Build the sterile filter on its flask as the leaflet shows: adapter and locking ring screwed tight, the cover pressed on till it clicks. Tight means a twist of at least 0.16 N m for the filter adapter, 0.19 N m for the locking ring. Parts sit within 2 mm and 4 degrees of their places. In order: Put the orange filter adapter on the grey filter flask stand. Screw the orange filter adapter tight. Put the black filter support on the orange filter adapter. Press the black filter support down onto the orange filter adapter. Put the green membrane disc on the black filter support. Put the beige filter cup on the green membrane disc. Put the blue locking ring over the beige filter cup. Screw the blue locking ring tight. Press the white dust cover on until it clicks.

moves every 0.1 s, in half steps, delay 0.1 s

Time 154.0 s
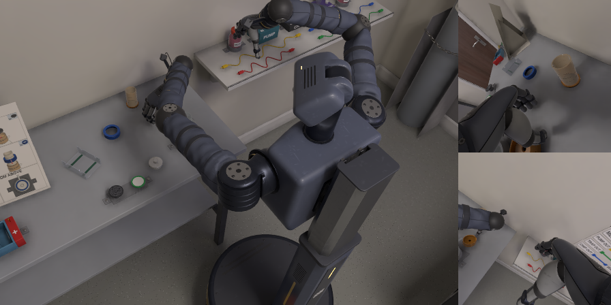C551 R533732548500600500443500582096t515488623i521606624m504606625r487607622l472604602e620712552 L457808537500600500582500558050t515486625i521421626m504422625r488422622l473418610e476745473

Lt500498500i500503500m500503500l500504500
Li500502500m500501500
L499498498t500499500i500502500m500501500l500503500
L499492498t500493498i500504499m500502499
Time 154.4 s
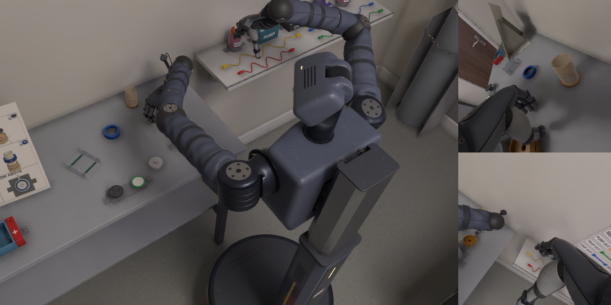C551 R533732548500600500443500582096t515488623i521606624m504606625r487607622l472604602e620712552 L457808537500600500582500558038t515480625i521427626m504427625r488427622l473424609e476746473

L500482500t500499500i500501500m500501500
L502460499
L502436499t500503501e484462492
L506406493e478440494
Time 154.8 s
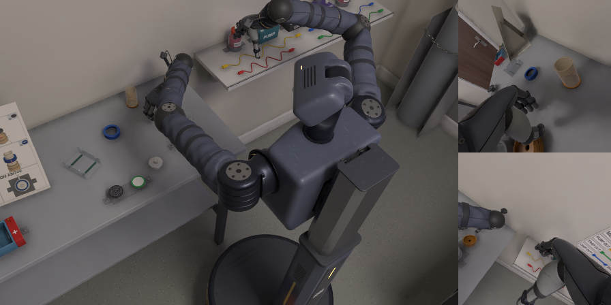C551 R533732548500600500443500582096t515488623i521606624m504606625r487607622l472604602e620712552 L457804537500600500582500558035t515478624i521428625m504428625r488427622l473425609e475743472

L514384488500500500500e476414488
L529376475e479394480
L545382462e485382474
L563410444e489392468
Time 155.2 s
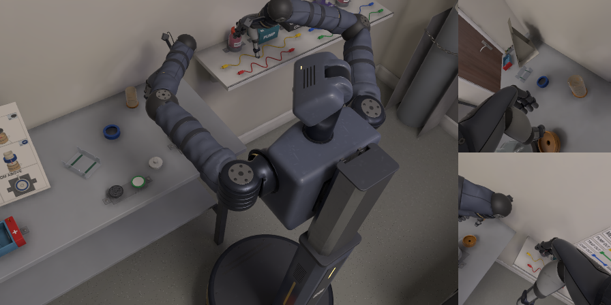C551 R533732548500600500443500582096t515488623i521606624m504606625r487607622l472604602e620712552 L461781534500600501582500558036t515479625i521428625m504427625r488427622l473425609e470726470

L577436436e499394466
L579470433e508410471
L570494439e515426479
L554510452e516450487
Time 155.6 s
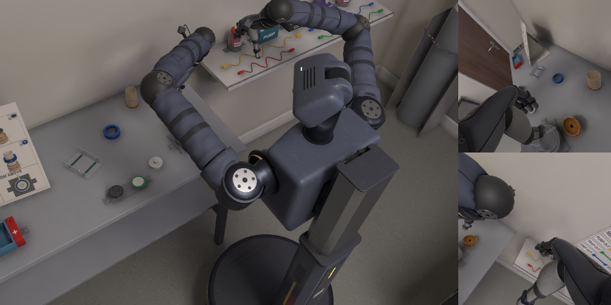C551 R533732548500600500443500582096t515488623i521606624m504606625r487607622l472604602e620712552 L476766521499600501582500558036t515479625i521428625m504427625r488427622l473425609e469703463

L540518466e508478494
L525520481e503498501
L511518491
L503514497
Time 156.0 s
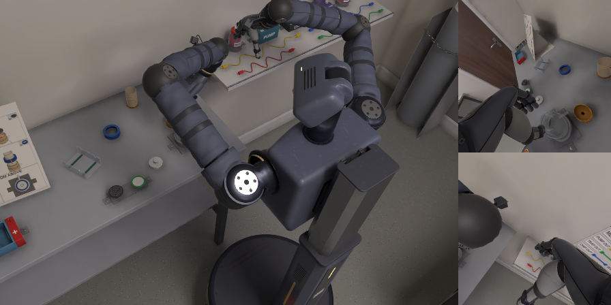C551 R533732548500600500443500582096t515488623i521606624m504606625r487607622l472604602e620712552 L485769513500600500581500558036t515479625i521428625m504427625r488427622l473425609e471697461

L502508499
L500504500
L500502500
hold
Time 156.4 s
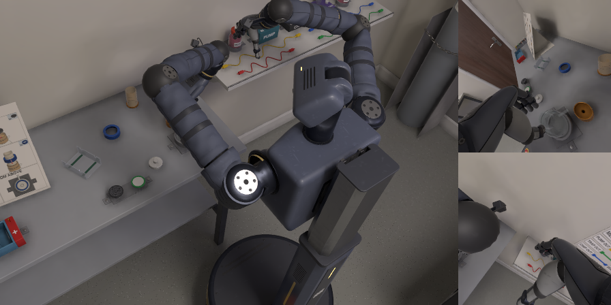C551 R533732548500600500443500582096t515488623i521606624m504606625r487607622l472604602e620712552 L485771513500600500581500558036t515479625i521428625m504427625r488427622l473425609e471698462

hold
hold
L500494500500512500500t500508500i500492500m500492500r500492500l500492500
L499486503500526500500t500516500i500483500m500484500r500485500l500487500
L494480507500548500500t500523500i500476500m500479500r500479500l500482498
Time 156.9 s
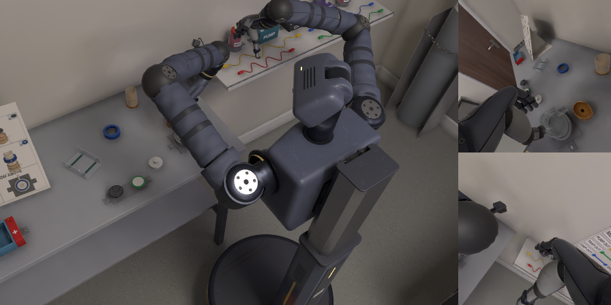C551 R533732548500600500443500582096t515488623i521606624m504606625r487607622l472604602e620712552 L485771513500600500585500553044t515482625i521424626m504424625r488423622l473421609e471698461

L490478513502568499500t500524499i500479500m500476500r500479500l500482495
L486488519502582499500t500517499r500485500e474482459
L484500524500590500500i500493500r500490499l500492497e468490455
L484508524501594502500i500496499e459502448
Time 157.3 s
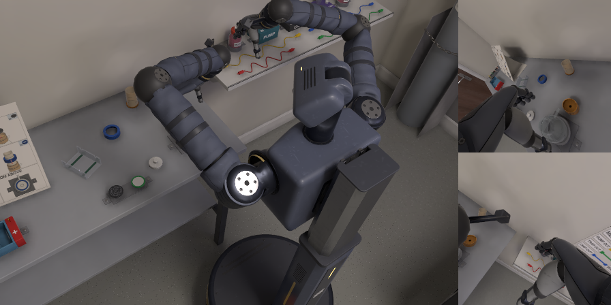C551 R533732548500600500443500582096t515488623i521606624m504606625r487607622l472604602e620712552 L483768517500600500600500502095t515509624i521400626m504398626r488400622l472401605e467694455

L485512521500594500500r500497500l500498499e452512442
L486514519500594500500l500498499e450520436
L485516517502594499500e449530434
L487518516502594499500e452536435
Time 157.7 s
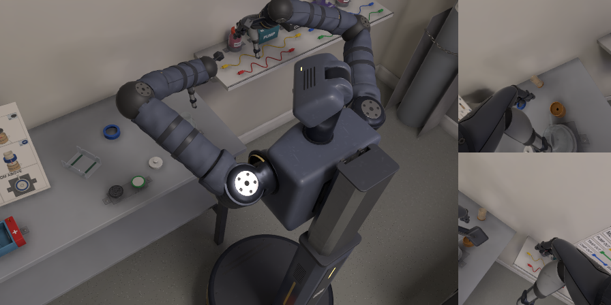C551 R533732548500600500443500582096t515488623i521606624m504606625r487607622l472604602e620712552 L480770521500600499577500436096t515510624i521400626m504397626r487396622l472397603e458696443

L487520516502592499500e462534444
L489518515502586499500
L490516513501578497500
L490516513501570497500
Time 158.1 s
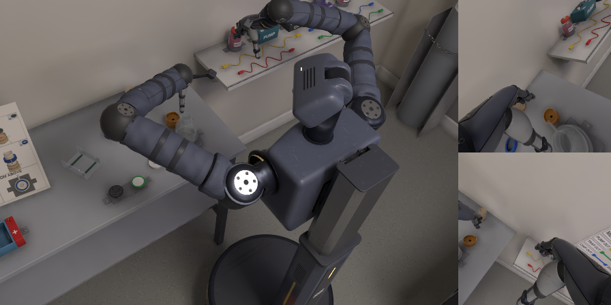C551 R533732548500600500443500582096t515488623i521606624m504606625r487607622l472604602e620712552 L478774525499600499520500402096t515510624i521400626m504397626r487396622l472397603e450703431

L490518513502566499500
L492518512500566500500
L492520512500568500500e485586511
L490524513500572500500e489612522
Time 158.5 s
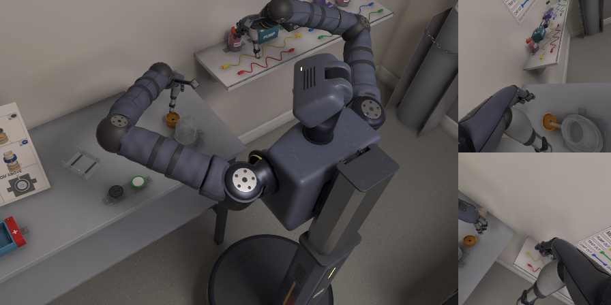C551 R533732548500600500443500582096t515488623i521606624m504606625r487607622l472604602e620712552 L476777527499600500470499405096t515510624i521400626m504397626r487396622l472397603e446712429

L487534512500568500500e501594534
Re498502501 L488544513502552499500
L491552515502534499500
L494554511500516500500
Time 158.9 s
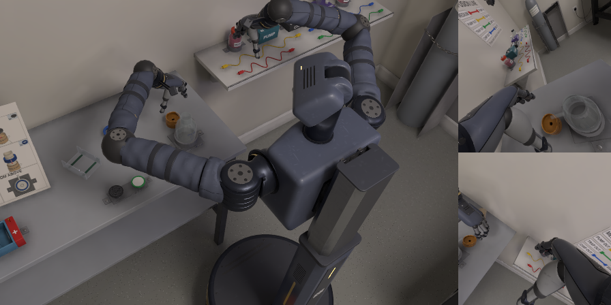C551 R533732548500600500443500582096t515488623i521606624m504606625r487607622l472604602e620712552 L473786530500600500433500426096t515510624i521400626m504397626r487396622l472397603e446731435

L495546509
L497534503e503508507
L500520500
L500512500
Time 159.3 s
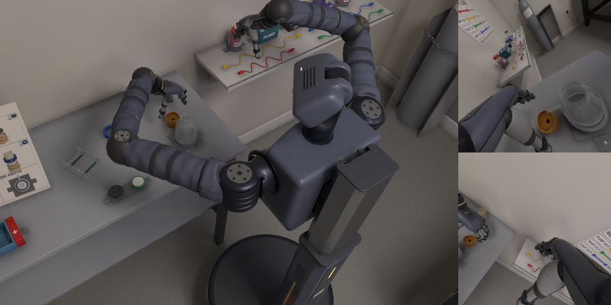C551 R533732548500600500443500582096t515488623i521606624m504606625r487607622l472604602e619713552 L473795532500600500429500429096t515510624i521400626m504397626r487396622l472397603e447737439

L500508500
hold
hold
hold
L500512500t500492501i500502500m500505500r500505500l500504502
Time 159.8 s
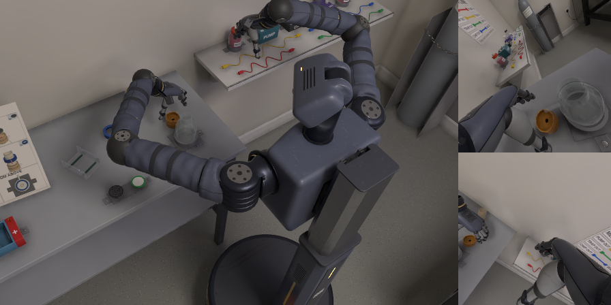C551 R533732548500600500443500582096t515488623i521606624m504606625r487607622l472604602e619713552 L473796532500600500430500429096t515510624i521400626m504397626r487396622l472397603e447738439

L499524498t500486501i500508500m500511500r500511500l500509504
L501536497i500507499m500511500r500511500l500508504
L500542500t500490499m500511499r500511500l500505503
L500540500t500490500i500505499m500512500r500511500l500508503
